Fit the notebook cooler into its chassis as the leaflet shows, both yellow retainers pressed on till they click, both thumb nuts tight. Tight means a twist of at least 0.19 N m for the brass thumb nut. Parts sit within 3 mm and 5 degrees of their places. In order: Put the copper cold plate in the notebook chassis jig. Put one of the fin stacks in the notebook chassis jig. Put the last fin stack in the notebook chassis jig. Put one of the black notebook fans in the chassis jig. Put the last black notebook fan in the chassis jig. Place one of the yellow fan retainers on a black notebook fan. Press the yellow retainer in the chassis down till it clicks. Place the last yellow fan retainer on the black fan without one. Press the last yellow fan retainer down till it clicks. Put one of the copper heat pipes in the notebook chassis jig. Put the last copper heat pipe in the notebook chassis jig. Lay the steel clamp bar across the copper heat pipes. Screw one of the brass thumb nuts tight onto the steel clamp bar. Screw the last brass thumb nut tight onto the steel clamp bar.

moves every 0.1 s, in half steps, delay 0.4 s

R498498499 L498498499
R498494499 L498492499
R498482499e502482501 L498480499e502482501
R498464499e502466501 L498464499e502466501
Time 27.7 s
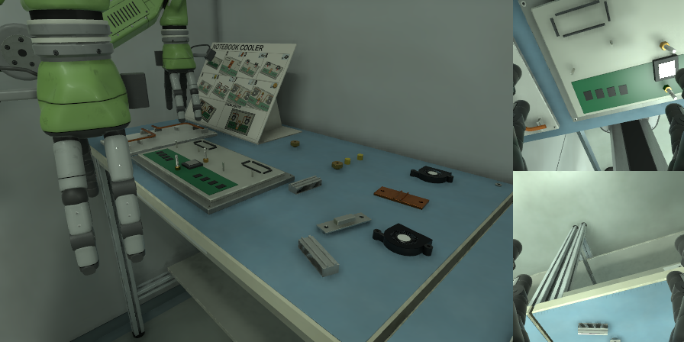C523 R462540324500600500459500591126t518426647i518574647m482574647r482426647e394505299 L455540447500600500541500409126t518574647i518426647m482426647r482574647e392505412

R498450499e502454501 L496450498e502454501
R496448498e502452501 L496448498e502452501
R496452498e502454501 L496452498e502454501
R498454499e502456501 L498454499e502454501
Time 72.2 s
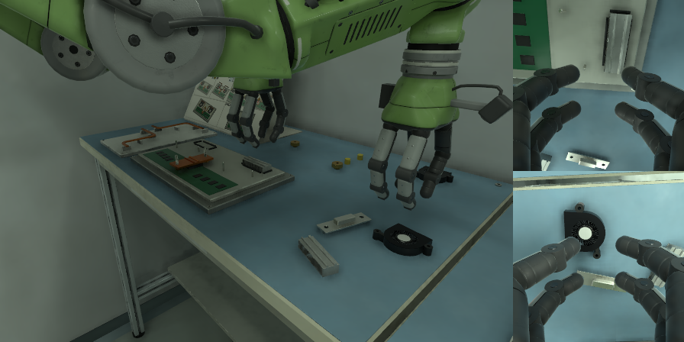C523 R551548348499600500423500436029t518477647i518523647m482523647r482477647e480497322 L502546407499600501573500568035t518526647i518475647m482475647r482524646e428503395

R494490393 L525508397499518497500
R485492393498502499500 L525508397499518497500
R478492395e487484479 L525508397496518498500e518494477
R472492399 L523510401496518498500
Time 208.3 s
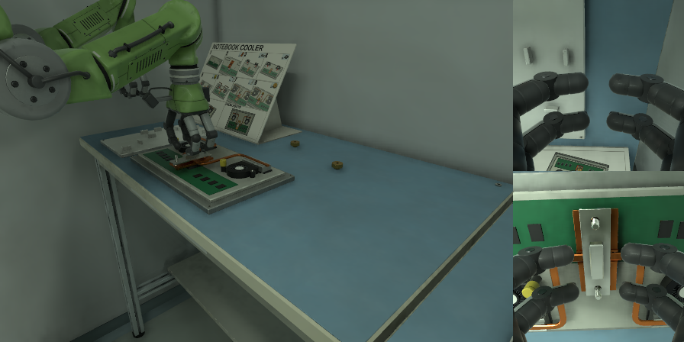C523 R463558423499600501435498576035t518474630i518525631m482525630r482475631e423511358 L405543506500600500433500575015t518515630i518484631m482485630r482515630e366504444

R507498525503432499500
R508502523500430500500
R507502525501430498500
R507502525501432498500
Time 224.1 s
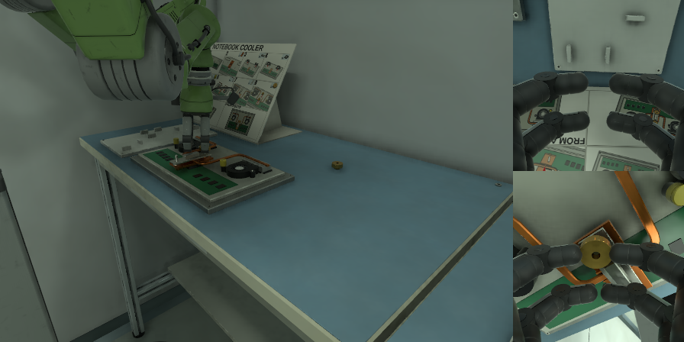C523 R465560428492600500503500400020t519480630i518516631m482509629r482491629e465505351 L453543507500600500433500575015t518515630i518484631m482485630r482515630e414504445

R517500507500618500500i502494497
R518500503500618500500i502493497
R518500499500618500500i502492497m500499500r500501500
R518498495500618500500i502492497
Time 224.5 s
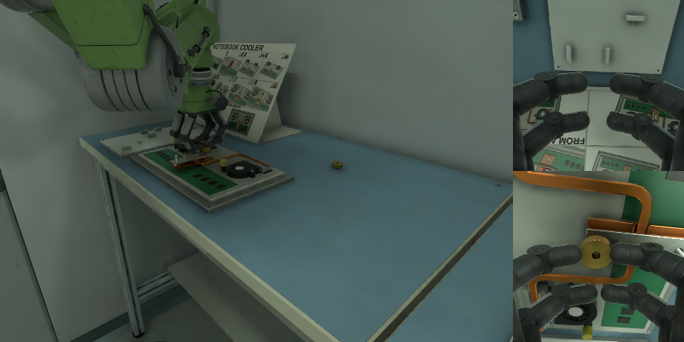C523 R466560431494600506426500433020t519481630i518516631m482509629r482491629e465509351 L453543508500600500433500574015t518515630i518484631m482485630r482515630e414504445

R517500490500616500500t500504499i502492497r500501499
R515500487500618500500i502492497
R512498483500616500500t500503499i502492497
R509500480500616500500i502492497m500501500r500499501
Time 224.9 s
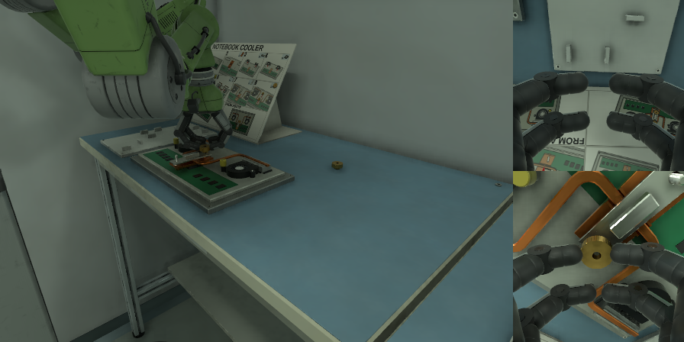C523 R470560433501600508401500514020t519481630i518517631m482510629r482490629e465511352 L453543508500600500433500574015t518515630i518484631m482485630r482515630e414504445

R504500480500618500500t500502499i502493497
R501500478500618500500i502493497r500498501
R496500479500618500500i502494497m500501500
R494500480500612500500i502494497
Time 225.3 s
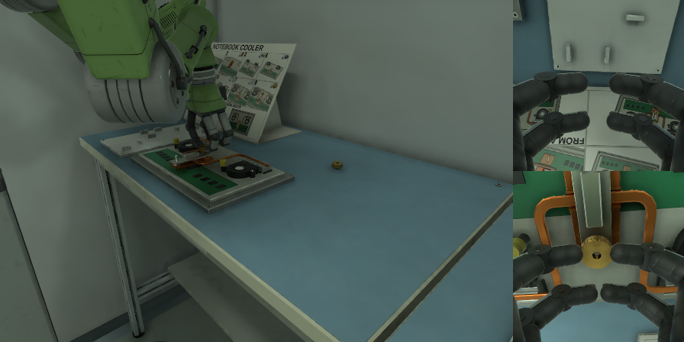C523 R474559431507600504447500585020t519481631i518517631m482509629r482491628e465512352 L453543508500600500433500574015t518515630i518484631m482485630r482515630e414504445

R492500483500592500500i502493497
R492500488500568500500i502492497r500501500
R494498493500536500500t500503498i502491496m500499499r500502499
Ri502491496m500498499
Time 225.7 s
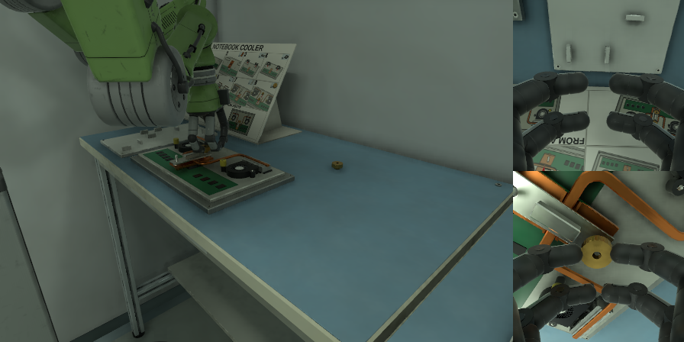C523 R474560427508600498531500595020t519481631i518517631m482510629r482490629e465513353 L453543508500600500433500575015t518515630i518484631m482485630r482515630e414504445

Ri502491496r500502499
Ri502491496
Rt500502499i502493497
Rt500501500i501497499r500499500
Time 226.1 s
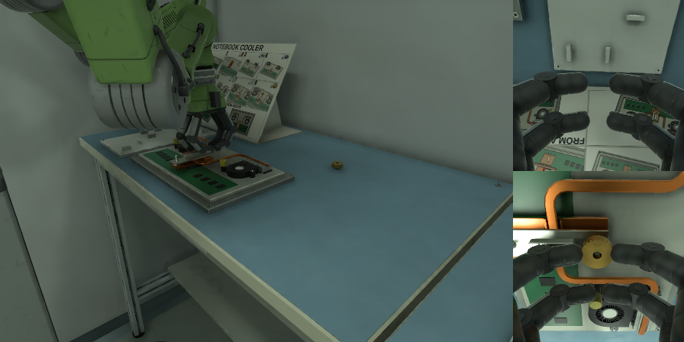C523 R473560425506600494574500567020t519481630i518517631m482510629r482490629e465514353 L453543508500600500433500575015t518515630i518484631m482485630r482515630e414504445

Rt500499500i500501500m500501500
Rt500499500i500501500m500502500r500498500
R499500497t500498499i500502499m500503500r500497500
Rt500497499i500502499m500504500r500496500
Rt500494500i500505500m500508501r500492501
Rt500496501i500507500m500511502r500489502
Rt500498501i500504500m500510502r500490502
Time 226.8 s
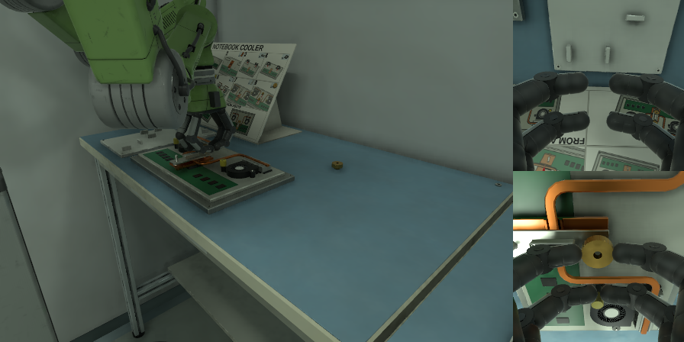C523 R473559425506600494574500567023t519480630i518519632m482509628r482491628e465514353 L453543508500600500433500575015t518515630i518484631m482485630r482515630e414504445

Rt500500501i500501499
Rt500501501m500504501r500496501
hold
R501500498499498502500t499501500
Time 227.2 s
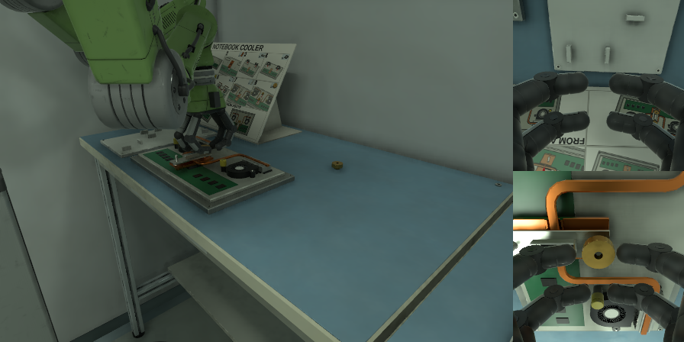C523 R473560425506600494574500567032t519475630i518523631m482516629r482483629e465514353 L453543508500600500433500574015t518515630i518484631m482485630r482515630e414504445

R502500501493478510500
R505500504491452516500
R508500508494422513500e504482517 Le500502500
R506500511502398510500
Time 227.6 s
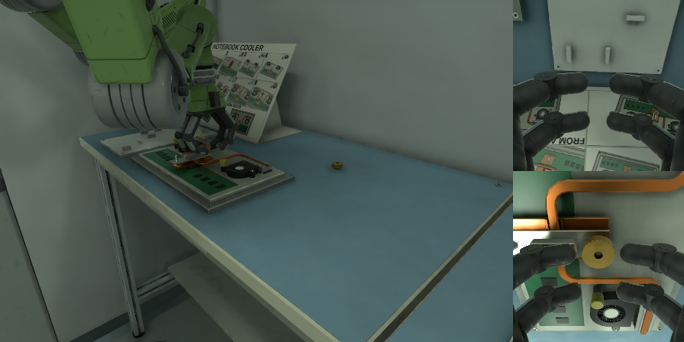C523 R473560425506600494574500567033t519476631i518524630m482523630r482477631e465514353 L453543507500600500433500575015t518515630i518484631m482485630r482515630e414504445

R501500513508388508500
R499500513510386507500
R496498514510386507500
R494500513509386508500
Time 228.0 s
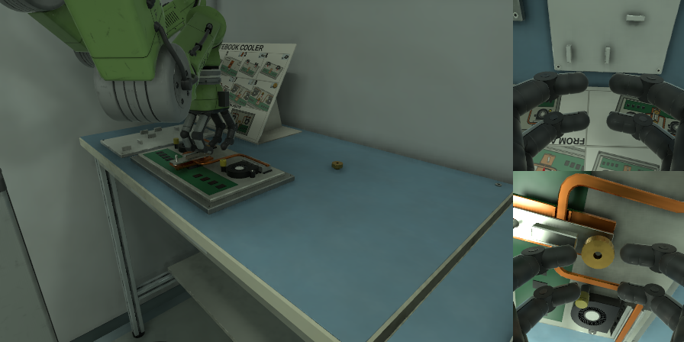C523 R474560426500600490547509588032t518476631i518524630m482524630r482476631e465512357 L453543507500600500433500575015t518515630i518484631m482485630r482515630e414504445

R490500513509386508500
R487500510510386507500
R484498506510386507500
R483498504508386508500
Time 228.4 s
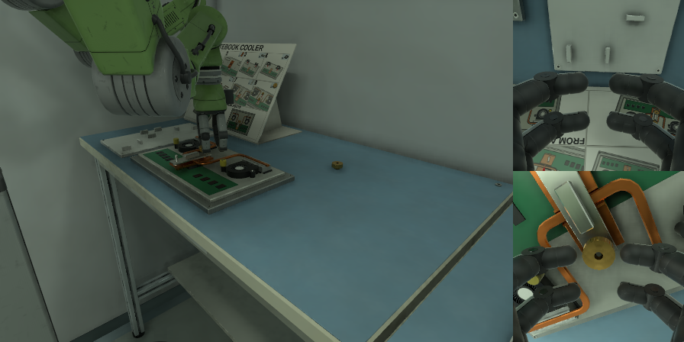C523 R474560429500600496465504594032t518476631i518524630m482524630r482476631e465511356 L453543507500600500433500575015t518515630i518484631m482485630r482515630e414504445

R482496501508386508500
R483496495510388507500
R484498491510386507500
R485498489509386508500
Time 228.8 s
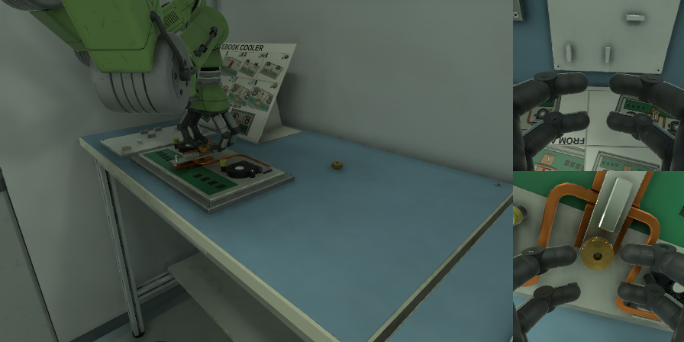C523 R472560432496600501411496546032t518476631i518524630m482524630r482476631e465510356 L453543508500600500433500575015t518515630i518484631m482485630r482515630e414504445

R489498486508386508500
R489496484509386508500
R492498483509386508500
R497498481510386507500
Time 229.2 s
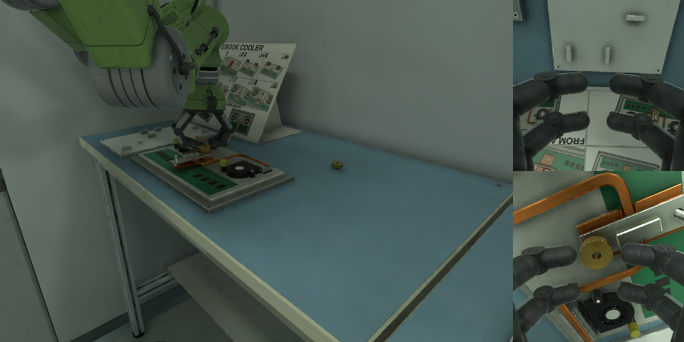C523 R467560432489599501412491454032t518476631i518524630m482524630r482476631e465508355 L453543508500600500433500575015t518515630i518484631m482485630r482515630e414504445

R500498480508386506500
R502498481508386508500
R507498483508386508500
R511498485509386508500
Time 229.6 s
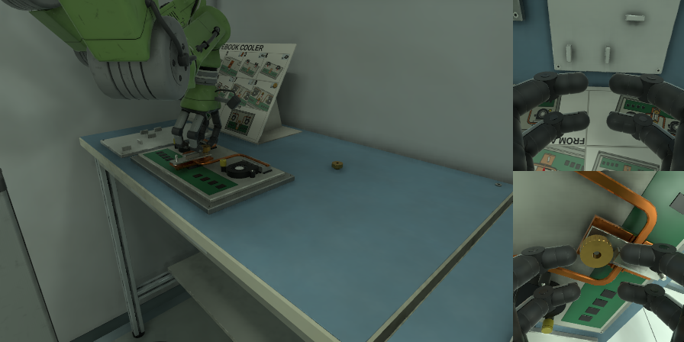C523 R465559429484599495476492403032t518476631i518524630m482524630r482476631e465505356 L453543508500600500433500575015t518515630i518484631m482485630r482515630e414504445

R513500486510386507500
R514500489510390507500
R512502492507410505500
R509502495505436504500t501503500i500498500m500498500r500503500
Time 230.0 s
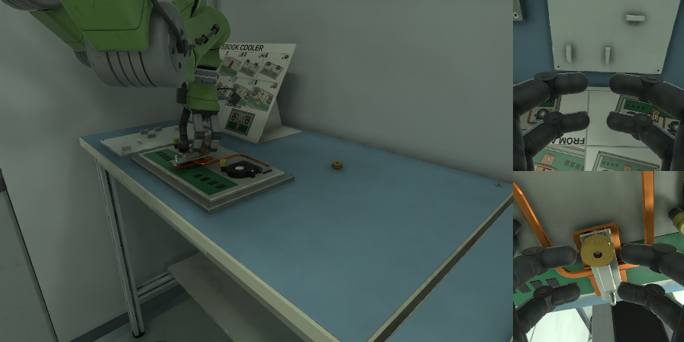C523 R466559425486598489557499418032t518476631i518524630m482524630r482476631e465501356 L453543507500600500433500575015t518515630i518484631m482485630r482515630e414504445

R504500500504464502500t501505500i500495500m500495500r500505500
R501500498r500505500
Rt500503500i500495500m500495500r500505500
Rt500499500i500495500m500495500r500505500
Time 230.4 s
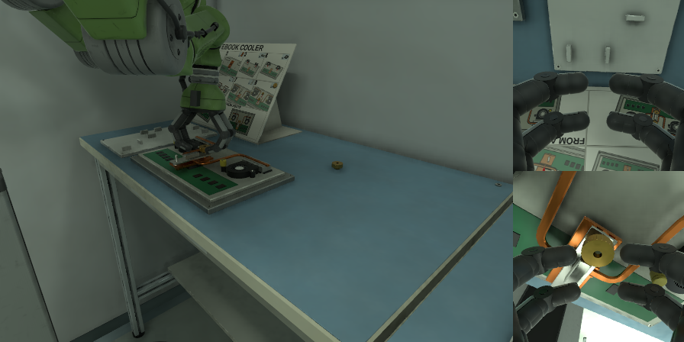C523 R469559423491599486598506481032t518476631i518524630m482524630r482476631e465498356 L453543508500600500433500575015t518515630i518484631m482485630r482515630e414504445

Rt500497500i500500501m500495500r500505500
Ri500501500m500495500r500505500
Rm500495500r500505500
Rm500495501r500505500
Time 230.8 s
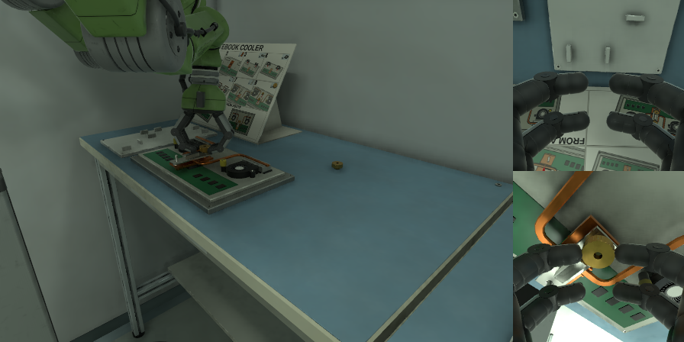C523 R469560423493599486600507497023t519481631i518520630m482519630r482481631e465497355 L453543508500600500433500575015t518515630i518484631m482485630r482515630e414504445

Rm500495500r500505500
Rm500495500r500505500
Rm500495500r500505500
Rm500495500r500505500
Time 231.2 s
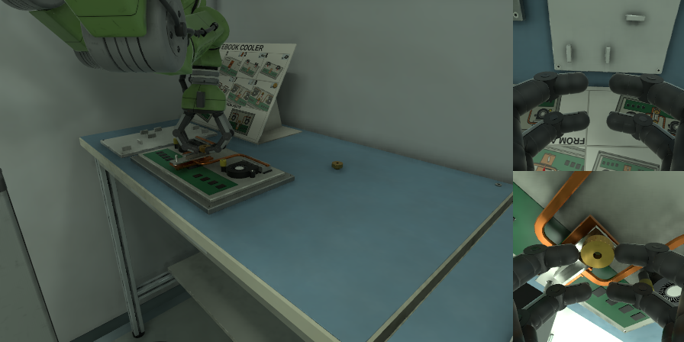C523 R470560423493599486600507497026t519478631i518520631m482513630r482487631e465497355 L453543508500600500433500575015t518515630i518484631m482485630r482515630e414504445

Rt500507498i500494498m500496497r500504497
Rt500514495i500484493m500487491r500513491
Rt500518491i500477487m500480484r500520484
R498498499500508500500t500517491i500476485m500479484r500521483
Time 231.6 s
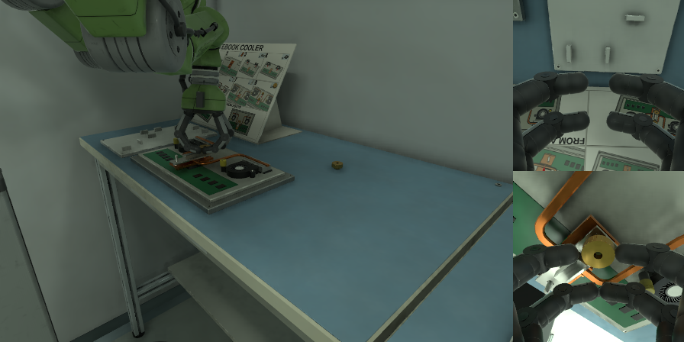C523 R469560423493599486600507497027t519478631i518520631m482508631r482492631e465497355 L453543508500600500433500575015t518515630i518484631m482485630r482515630e414504445

R494498499498532499500i500476485m500478483r500522483
R491498500495560496500t499516491m500479484r500522484
R488498503493590495500i500475485
R486498507492610492500
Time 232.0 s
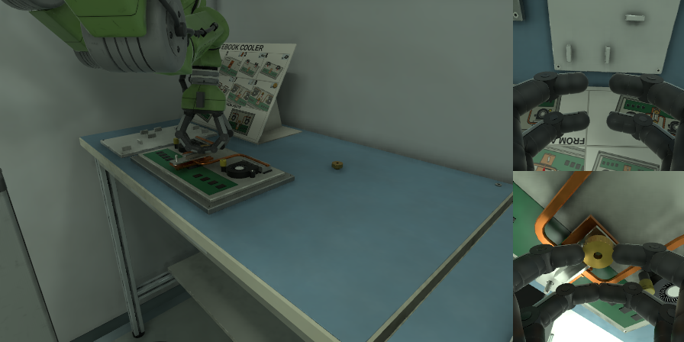C523 R469560423493599486600507497019t519483630i518518630m482506630r482494630e465497355 L453543508500600500433500575015t518515630i518484631m482485630r482515630e414504445

R487498510491618492500
R489500510491620492500
R493500512491620492500
R496500514490620493500
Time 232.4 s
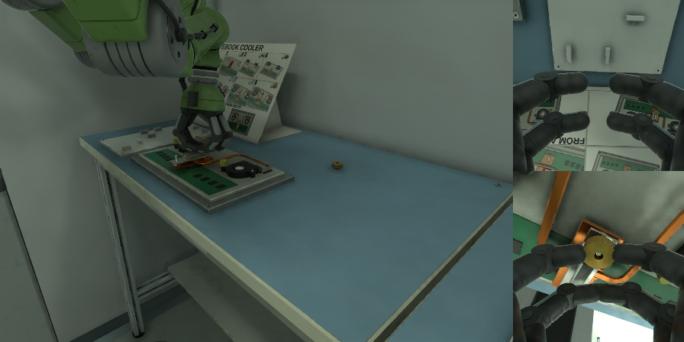C523 R467560424489598487590504457018t519484630i518518630m482505629r482495629e465499356 L453543508500600500433500574015t518515630i518484631m482485630r482515630e414504445

R501502513490620493500
R503502512491620492500
R507502509491620492500
R509502508490620493500i500474482
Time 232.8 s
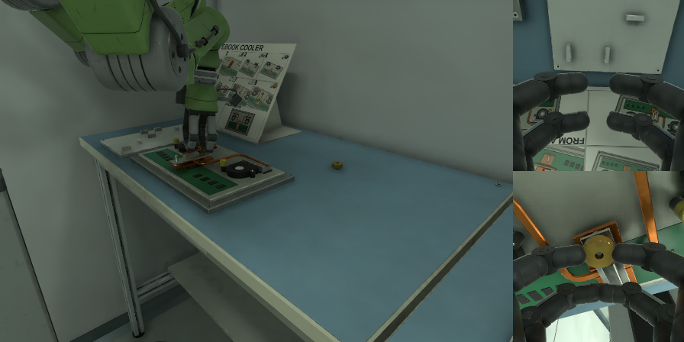C523 R465559427485599492524496403018t518484630i518518631m482505629r482495629e465503356 L453543508500600500433500574015t518515630i518484631m482485630r482515630e414504445

R513502506490620493500
R514502502490620493500
R514502497490620493500
R515502496490620493500
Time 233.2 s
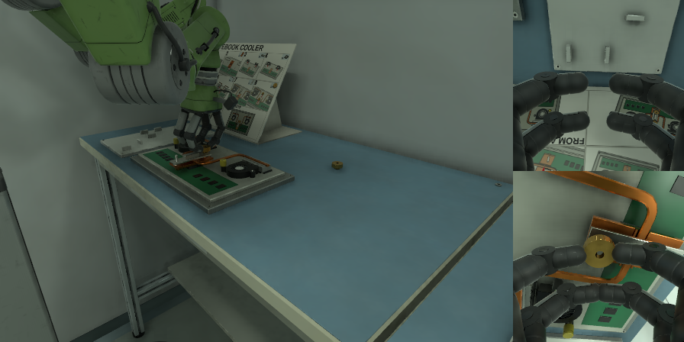C523 R466560431487599499440491420019t518484630i518518632m482505629r482495629e465507356 L453543508500600500433500575015t518515630i518484631m482485630r482515630e414504445

R515502491490620493500
R512502488492618494500
R511500485492620494500
R508500482490620493500
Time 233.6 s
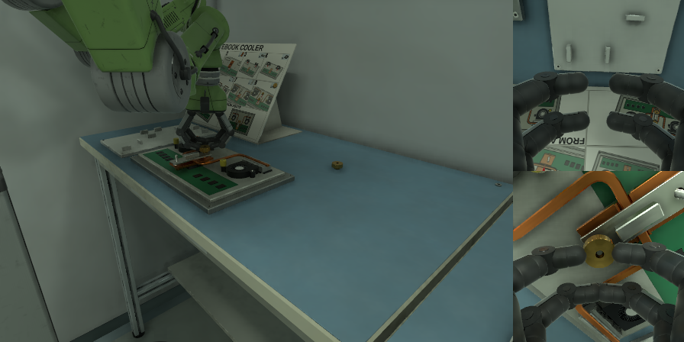C523 R470560433493600502400493496019t518484630i518518631m482505629r482495629e465510356 L453543508500600500433500575015t518515630i518484631m482485630r482515630e414504445

R504500480490620493500
R502500479491620492500
R498500480491620492500
R495500481490608493500i499476484
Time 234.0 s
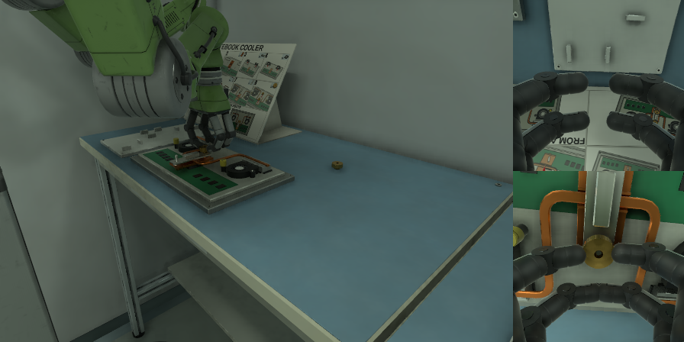C523 R473560432498600500426499567018t518483630i518518631m482505629r482495629e465511356 L453543508500600500433500575015t518515630i518484631m482485630r482515630e414504445

R494500484492586494500
R494500489493560495500t500510494i500484491m500486491r500514491
R496500494496528498500t500502499i500496499m500497499r500503499
Rt500499500i500500501m500501500r500499500
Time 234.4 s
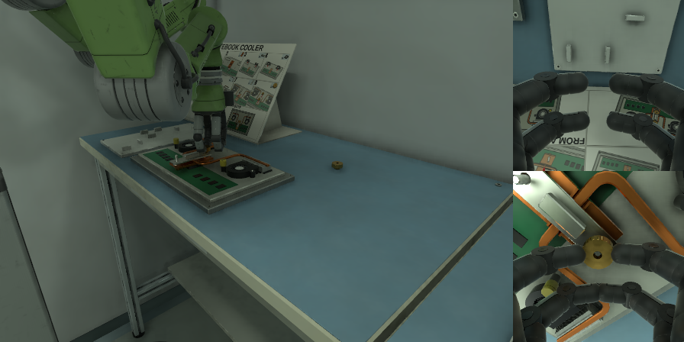C523 R474560427501600493517507598019t518483631i518517630m482505629r482495629e465512356 L453543508500600500433500575015t518515630i518484631m482485630r482515630e414504445

R499502497t500498500i500501500m500501500
R499500497500500500500i500502499m500501499r500499499
Rt500497499i500502499m500502499r500498499
Rt500493500i500507500m500510500r500490500
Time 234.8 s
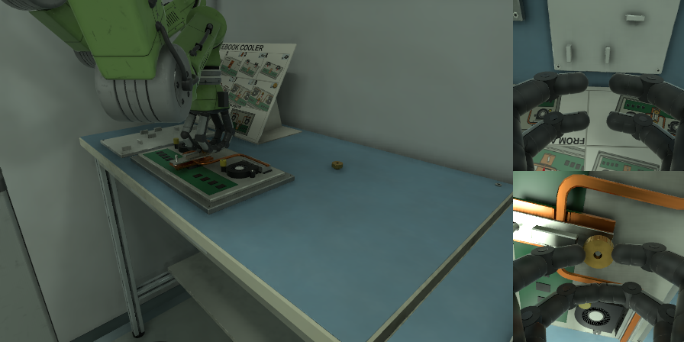C523 R473560425499599489559509580019t518483631i518518630m482505629r482495630e465513357 L453543508500600500433500575015t518515630i518484631m482485630r482515630e414504445

Rt500490500i500510500m500516501r500484501
Rt500491500i500507500
Rt501493501i500502500
Rt500499500i500498500r500496500
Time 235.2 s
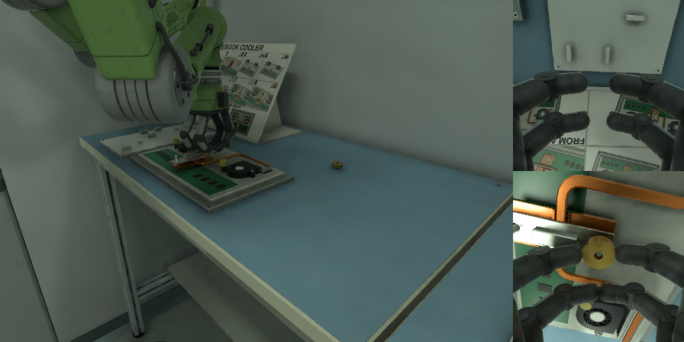C523 R473560425499599489559510580025t518480630i518521630m482508629r482492630e465513357 L453543508500600500433500575015t518515630i518484631m482485630r482515630e414504445

Rt500504500i500496500
Rt500506500
Rt500505500
R501500498502490501500
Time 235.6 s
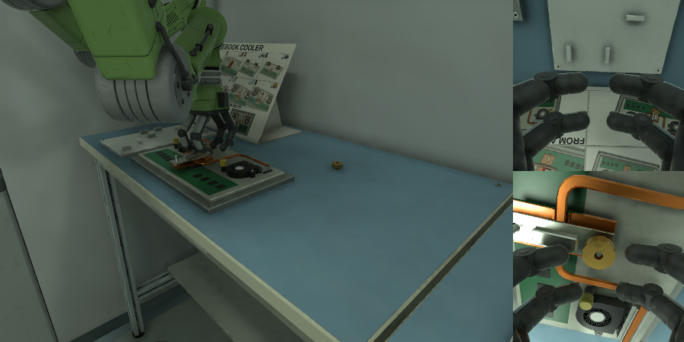C523 R473560425499599489559510580042t518470631i518528630m482523630r482477631e465513357 L453543508500600500433500575015t518515630i518484631m482485630r482515630e414504445

R502498501503468503500
R504496506505440504500
R503498512507410505500
R503500514508390506500
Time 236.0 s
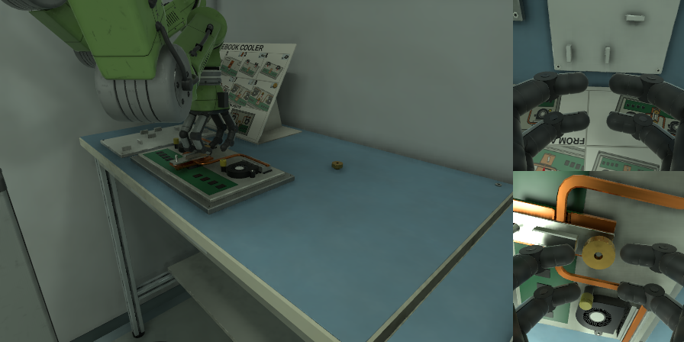C523 R473560425499599489559510580034t518475631i518525630m482524631r482476631e465513357 L453543508500600500433500575015t518515630i518484631m482485630r482515630e414504445

R498500514510382507500
R494500515509380508500
R490500513509380508500
R489500510510382507500
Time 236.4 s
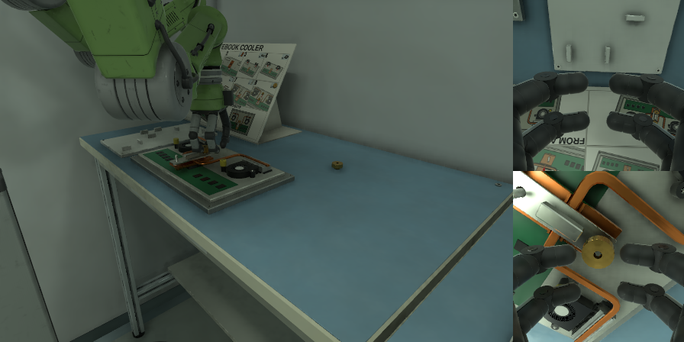C523 R474560428500600493510507599033t518476631i518524630m482524631r482476631e465512357 L453543508500600500433500575015t518515630i518484631m482485630r482515630e414504445

R486498507510382507500
R484496506509382508500
R482498501509382508500
R484498497510382507500
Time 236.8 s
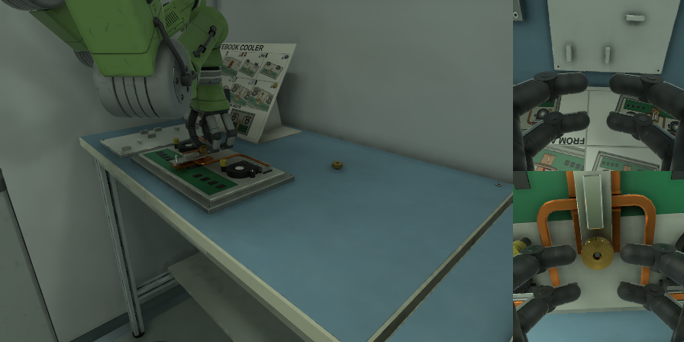C523 R473560431498600499429499570033t518476631i518524630m482524631r482476631e465511357 L453543508500600500433500575015t518515630i518484631m482485630r482515630e414504445

R483498493510382507500
R483498488509380508500
R486496487509380508500
R489496484509382508500
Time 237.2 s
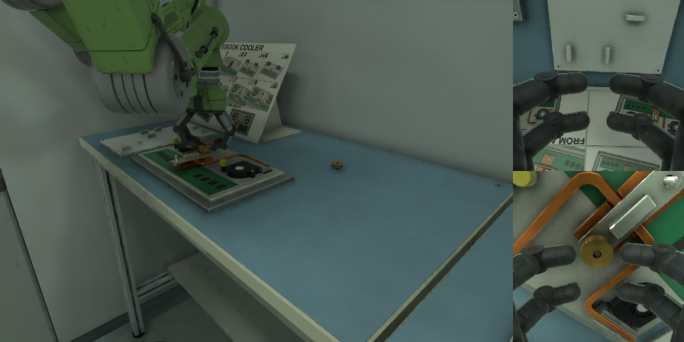C523 R469560433492600501401492491033t518476631i518524630m482524631r482476631e465510356 L453543508500600500433500575015t518515630i518484631m482485630r482515630e414504445

R493498482510382507500
R496498479510382507500
R500498480508382508500
R503498482508382508500
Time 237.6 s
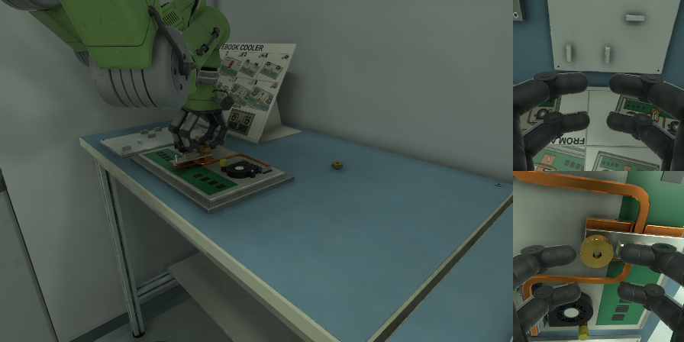C523 R466559431486599498445490417033t518476631i518524630m482524631r482476631e465508356 L453543508500600500433500575015t518515630i518484631m482485630r482515630e414504445

R508498482509380508500
R510500482509380508500
R513500486510380507500
R513500490510390507500
